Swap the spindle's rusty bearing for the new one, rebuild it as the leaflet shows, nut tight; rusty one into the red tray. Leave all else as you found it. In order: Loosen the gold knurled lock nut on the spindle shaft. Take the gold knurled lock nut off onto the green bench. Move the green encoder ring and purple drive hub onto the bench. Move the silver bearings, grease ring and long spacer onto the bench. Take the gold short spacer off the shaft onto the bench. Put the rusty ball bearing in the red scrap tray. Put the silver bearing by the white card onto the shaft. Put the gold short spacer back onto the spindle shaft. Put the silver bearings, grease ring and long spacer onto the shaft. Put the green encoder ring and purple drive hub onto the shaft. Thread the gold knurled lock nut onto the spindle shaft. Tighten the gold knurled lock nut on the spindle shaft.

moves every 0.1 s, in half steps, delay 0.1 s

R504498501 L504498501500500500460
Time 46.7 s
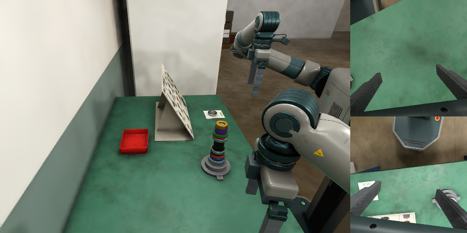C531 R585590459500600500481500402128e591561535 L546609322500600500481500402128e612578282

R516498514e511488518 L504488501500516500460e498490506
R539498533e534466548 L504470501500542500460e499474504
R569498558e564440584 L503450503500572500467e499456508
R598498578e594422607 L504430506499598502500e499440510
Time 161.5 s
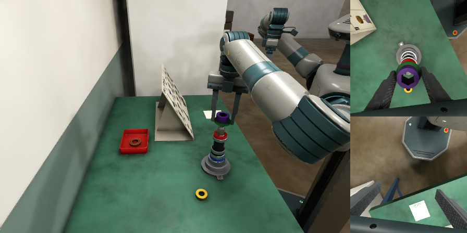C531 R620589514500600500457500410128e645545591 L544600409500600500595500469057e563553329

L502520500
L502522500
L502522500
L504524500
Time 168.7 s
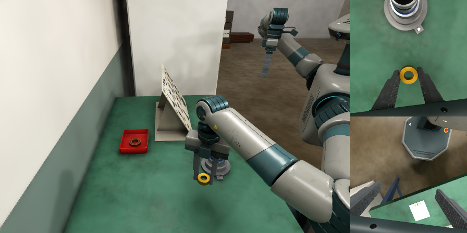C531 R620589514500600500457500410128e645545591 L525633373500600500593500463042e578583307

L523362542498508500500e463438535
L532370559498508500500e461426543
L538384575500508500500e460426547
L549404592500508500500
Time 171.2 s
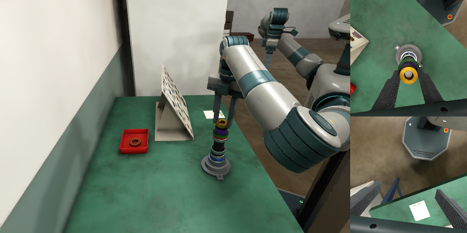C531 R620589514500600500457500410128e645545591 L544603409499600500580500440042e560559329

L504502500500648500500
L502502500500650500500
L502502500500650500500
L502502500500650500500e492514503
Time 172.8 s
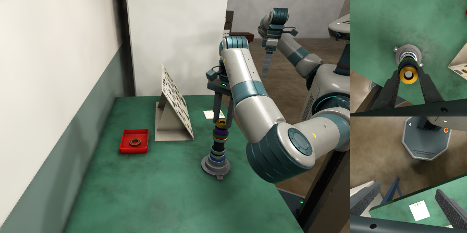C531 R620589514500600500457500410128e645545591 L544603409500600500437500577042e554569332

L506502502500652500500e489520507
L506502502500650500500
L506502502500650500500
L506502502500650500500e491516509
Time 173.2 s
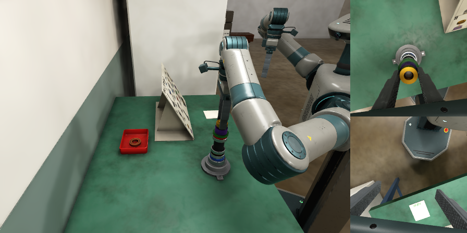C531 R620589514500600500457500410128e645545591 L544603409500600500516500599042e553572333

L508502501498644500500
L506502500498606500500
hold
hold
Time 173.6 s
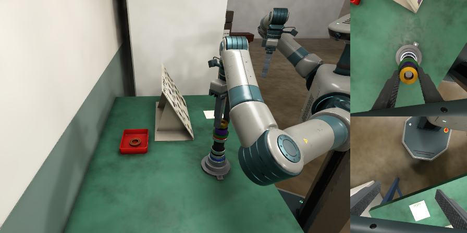C531 R620589514500600500457500410128e645545591 L544603409500600500581500559042e552574334

hold
hold
hold
L506502500500466500514e513474489
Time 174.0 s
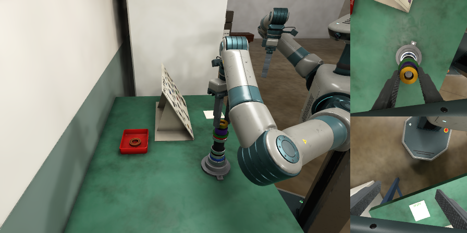C531 R620589514500600500457500410128e645545591 L544603409500600500586500551042e551575334

L506502500500430500511e526450480
L506498498500392500500e530442478
L504496500500374500500
L502496500500362500500e512472495
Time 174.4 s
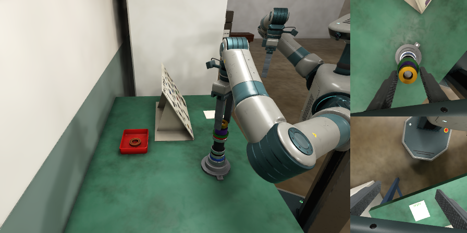C531 R620589514500600500457500410128e645545591 L544604409500600500567500574053e555569332

L500498502500356500500
L502498500500352500500
L502496500500350502500e508482497
L504496500500350502500
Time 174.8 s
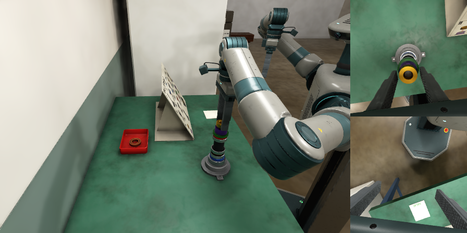C531 R620589514500600500457500410128e645545591 L545604409500600500484500599053e556565331

L502496500500348502500
L502498500500348500500e506486496
L502498500502348500500
L502498500502348500500e510480497
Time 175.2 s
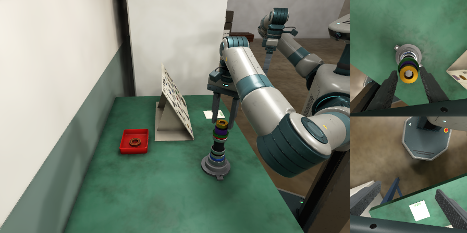C531 R620589514500600500457500410128e645545591 L545604409500600500415500552053e558562330

L504498500500350500500
L504496500500350500500
L504496500500350500500
L502498500500348500500e508482499
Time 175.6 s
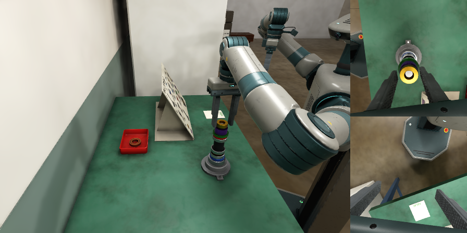C531 R620589514500600500457500410128e645545591 L545604409500600500404500470053e560560329

L502498500500348500500
L502498500500348500500
L504496502502348500500e510480499
L502496502502348500500
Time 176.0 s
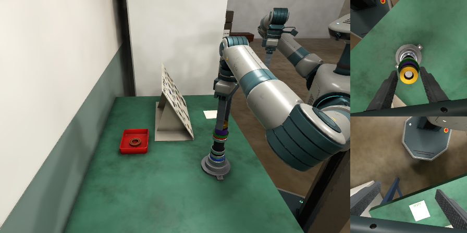C531 R620589514500600500457500410128e645545591 L544604409500600500460500408053e561557329

L502496500500348500500
L502498500500348500500e508482501
L504498500500350500500
L502498502500350502500
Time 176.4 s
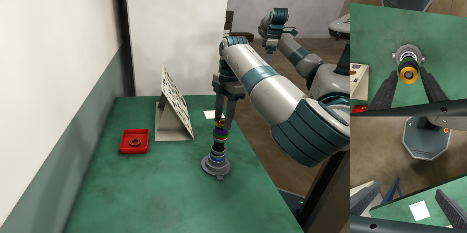C531 R620589514500600500457500410128e645545591 L544603409500600500543500410053e562554328

L504496500500384500500e508482501
L502496502500428500500
hold
L502498500
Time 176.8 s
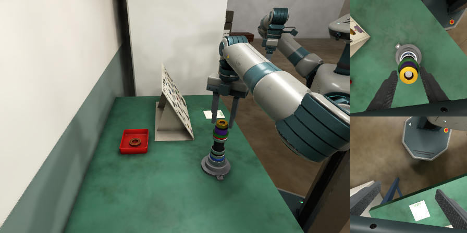C531 R620589514500600500457500410128e645545591 L544603409500600499587500451053e564551328

hold
hold
L504498500
hold
hold
L504498500
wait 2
L504498500500536502460
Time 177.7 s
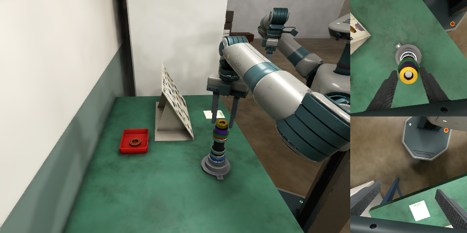C531 R620589514500600500457500410128e645545591 L544603409500600499588500453053e564551328

L504498500500574502460
L502498500500612500460
L504498500500634500490e490518501
L504498500500646500490
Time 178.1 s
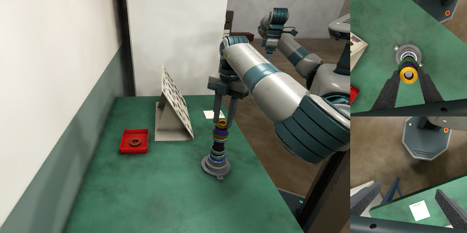C531 R620589514500600500457500410128e645545591 L544603409499600500569500428042e563553328

L502498500500650500490
L502498500500652500500e490516505
L502498500500652500500
L502500500498652500500
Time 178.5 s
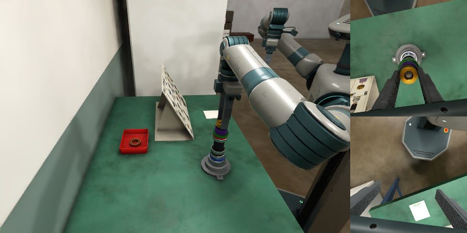C531 R620589514500600500457500410128e645545591 L544603409499600500493500400042e562556328

L502500500498652500500e488514505
L502500502500652500500
L502500502500652502500
L504500502500652502500e489514507
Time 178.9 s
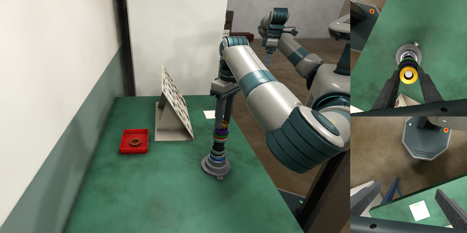C531 R620589514500600500457500410128e645545591 L545603409500600500420500440042e560558329

L504498502500650502500
L504498504500650502500
L504498504500652502500e489514507
L506500504500652502500
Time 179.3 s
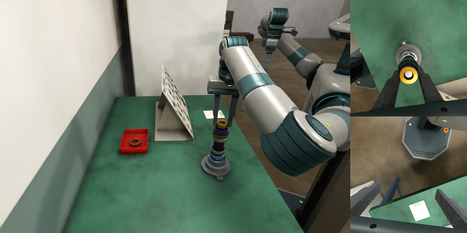C531 R619589514500600500457500410128e645545591 L545603409500600500402500520042e559561329

L506500502500652500500
L506500502500652500500e492514505
L506500502500652500500
L506500502500652500500
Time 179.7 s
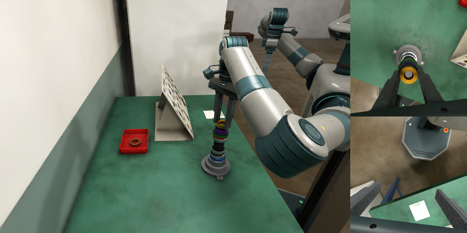C531 R620589514500600500457500410128e645545591 L544603409500600500451500587042e557564330

L506500502500652500500
L506500502500652500500e489518507
L506500500500652500500
L506500500498648500500
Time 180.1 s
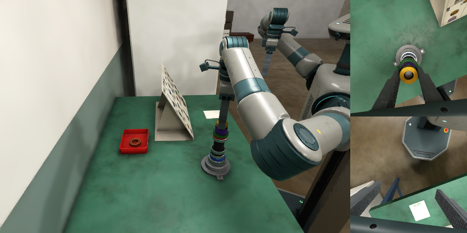C531 R620589514500600500457500410128e645545591 L544603409499600500534500594042e556566331

L506500500498610500500e492512505
hold
L506500498498524500500
hold
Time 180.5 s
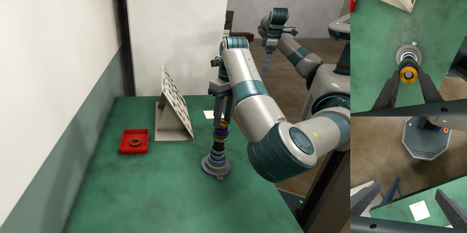C531 R620589514500600500457500410128e645545591 L544604409499600500585500553042e555568331

hold
hold
L506500498498464500515
L506500498498426500511
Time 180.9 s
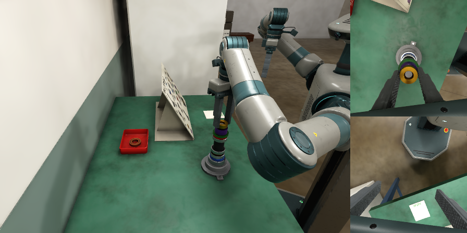C531 R620589514500600500457500410128e645545591 L544604409500600500587500550042e555568331

L506500498500386500500e506486498
L502498500500364500500
L502498500500354500500
L502498500500350500500e508480497
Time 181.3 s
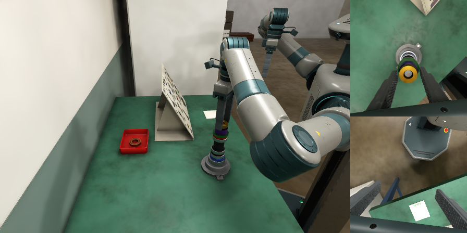C531 R620589514500600500457500410128e645545591 L544604409500600500551500586053e556567331

L504498500500350500500
L504498500500348500500
L504498500500348500500
L502498500500348500500e506484498
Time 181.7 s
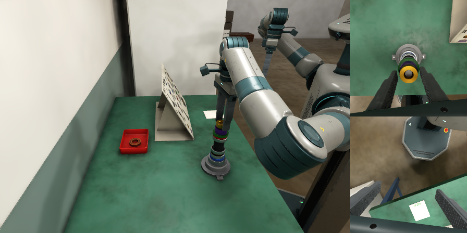C531 R620589514500600500457500410128e645545591 L545604409500600500469500595053e557564330

L502496500500348500500
L502496502500350502500
L504498502500350502500e508482499
L504498500500350500500
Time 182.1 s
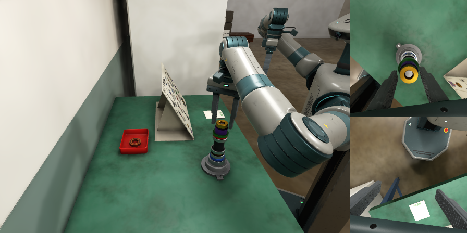C531 R620589514500600500457500410128e645545591 L545604409500600500408500539053e558562329

L502498500502348500500
L502496500502348500500e508484497
L502498500500348500500
L504498500500348500500
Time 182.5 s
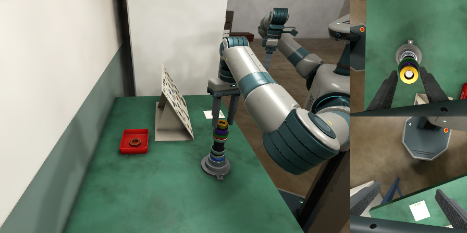C531 R620589514500600500457500410128e645545591 L545604409500600500410500456053e560559329

L504498500500348500500e508482501
L502496502502348500500
L502496500502348500500
L502498500500350500500e510478499
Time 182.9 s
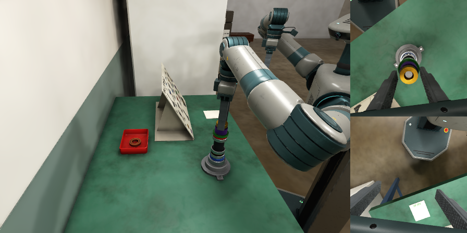C531 R620589514500600500457500410128e645545591 L544604409499600500474500403053e561556328

L502498500500350500500
L504498502500350500500
L504498502500354500500
L504498502500390500500
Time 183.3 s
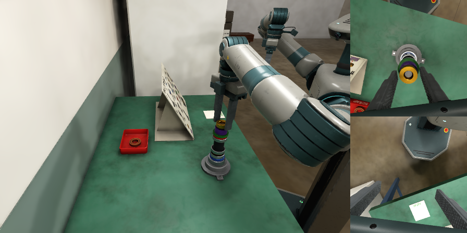C531 R620589514500600500457500410128e645545591 L544604409500600500556500417053e563553328

hold
hold
hold
hold
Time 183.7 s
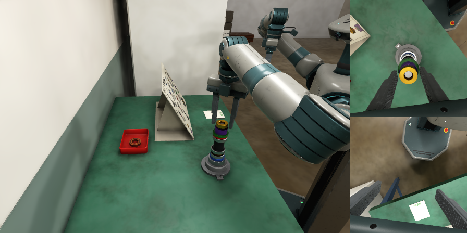C531 R620589514500600500457500410128e645545591 L544604409500600499588500452053e564552328

hold
L502498500500534502460e500500500
L502498500500572502460
L502498500500612500460
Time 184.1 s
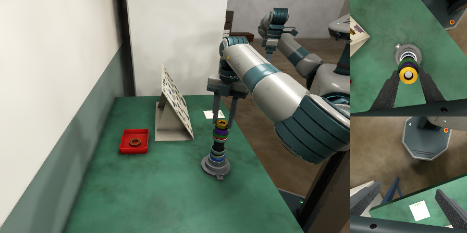C531 R620589514500600500457500410128e645545591 L544604409499600500584500445042e564552328

L504498498500634500490e490516503
L504498498500646500490
L504498498500650500490
L502498498500652500500e490516503
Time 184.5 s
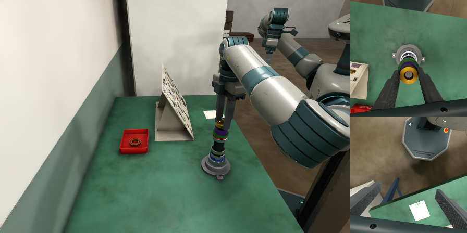C531 R620589514500600500457500410128e645545591 L544604409499600500535500406041e563554328

L502498498500652500500
L502498500500652500500
L502498500500652500500e490516505
L502498500500652500500
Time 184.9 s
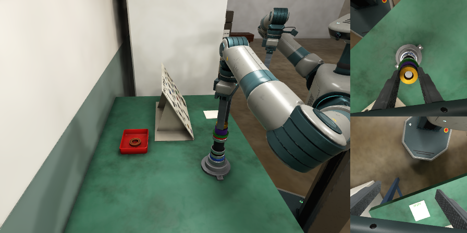C531 R620589514500600500457500410128e645545591 L544604409500600500443500418041e561557328

L504498502500652502500
L504498502500652502500e490514505
L504498502500652502500
L504498502500652502500
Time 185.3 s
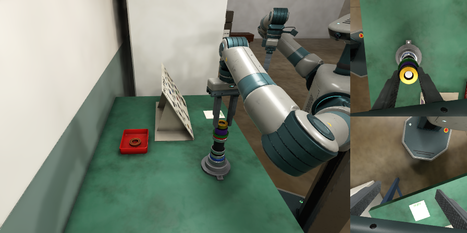C531 R619589514500600500457500410128e645545591 L545604409500600500401500489041e560560329

L504498502500652502500e492514503
L506500502500650502500
L506500502500650502500
L506500502500652502500
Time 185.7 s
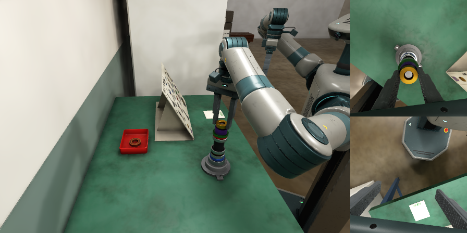C531 R620589514500600500457500410128e645545591 L544604409500600500426500567042e558562329

L506500502500652500500e489516507
L506500502500652500500
L506498502500652500500
L506498502500652500500e491512507
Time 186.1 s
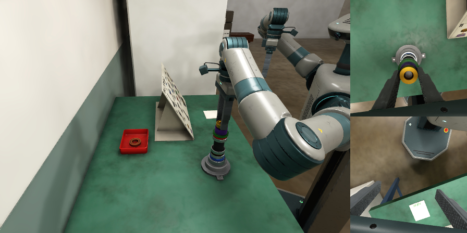C531 R620589514500600500457500410128e645545591 L544604409500600500502500600041e557565330

L506498500498652500500
L506498500498648500500
L506498500498610500500
hold
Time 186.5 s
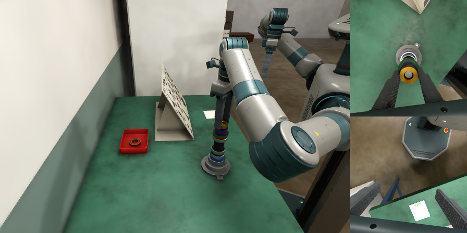C531 R620589514500600500457500410128e645545591 L544604409500600500576500565041e555568331

L506498498498524500500
hold
hold
hold
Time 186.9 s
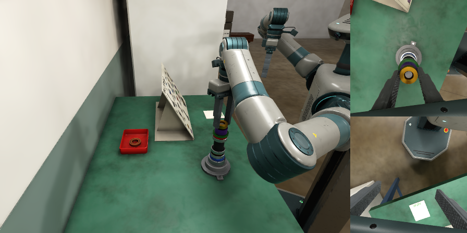C531 R620589514500600500457500410128e645545591 L544604409500600500587500550041e555569331

L506498498498464500514
L506500498498426500511e502490500
L504498500500386500500
L502498502500366500500e508480497
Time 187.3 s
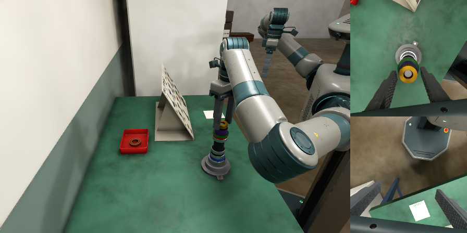C531 R620589514500600500457500410128e645545591 L544604408500600500573500568055e555568331

L502498502500354500500
L502498500500350500507
L502498500500348500500
L502498500500348500500e506486496
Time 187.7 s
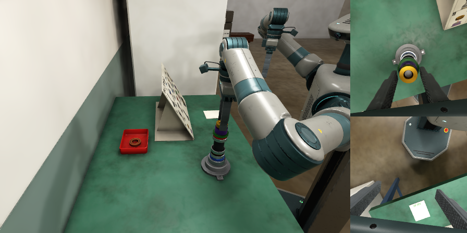C531 R620589514500600500457500410128e645545591 L545604409500600500501500600052e556566330

L502498500500350500500
L504498500500350502500e510478497
L504498500500350502500
L504496500500348500500
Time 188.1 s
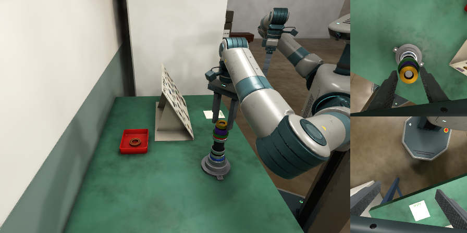C531 R620589514500600500457500410128e645545591 L545604409500600500425500566052e558563330

L504496500500348500500e506484498
L502498500500348500500
L502498500500348500500
L504498502502348500500e508482499
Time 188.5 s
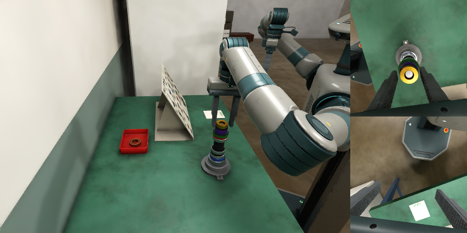C531 R620589514500600500457500410128e645545591 L545604409500600500401500487052e559561329

L504498502502348500500
L504498500500350500500
L504498500500350500500e508482501
L502496500500348500500
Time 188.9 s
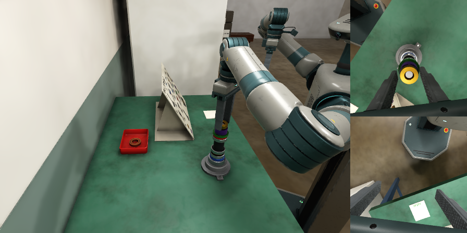C531 R620589514500600500457500410128e645545591 L545604409500600500445500417052e561558329

L502496500500348500500
L502496500500348500500e510478499
L502498500502350500500
L502498502502348500500
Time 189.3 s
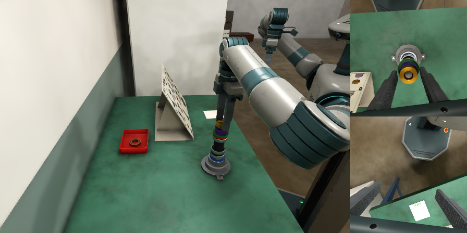C531 R620589514500600500457500410128e645545591 L544604409500600500527500404052e562555328

L504498500500354500500
L504498500500392500500e506484502
L502498500500438500500
hold
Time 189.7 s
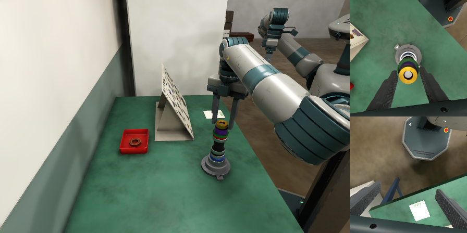C531 R620589514500600500457500410128e645545591 L544604409500600500585500447052e564552328

hold
hold
hold
hold
L504498502500536502460
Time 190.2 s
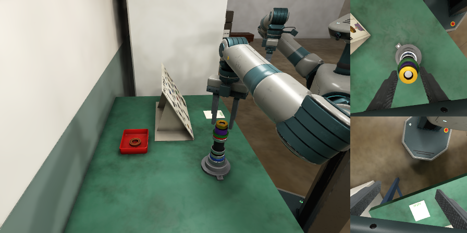C531 R620589514500600500457500410128e645545591 L544604409500600500588500452052e564552328

L504498502500574502460
L504498500500612502460
L504498500500634500490e492514501
L504498500498646500490
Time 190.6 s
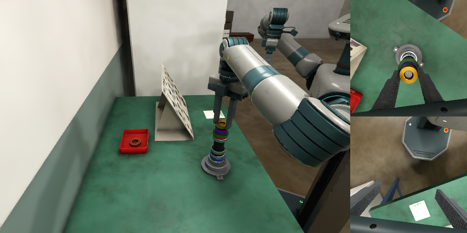C531 R620589514500600500457500410128e645545591 L544604409499600500562500422041e563553328

L504498500498652500490
L504498500500652500500
L506498500498652500500e488516505
L506498502498652500500
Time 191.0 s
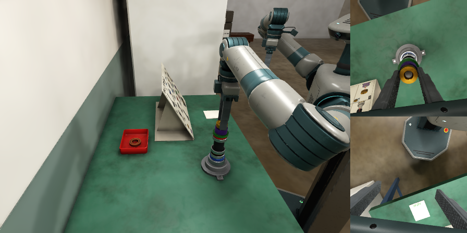C531 R620589514500600500457500410128e645545591 L544604409499600500483500402041e562556328

L506498502498652500500
L506498502498652500500e487514507
L504498502498652500500
L504498502500652502500
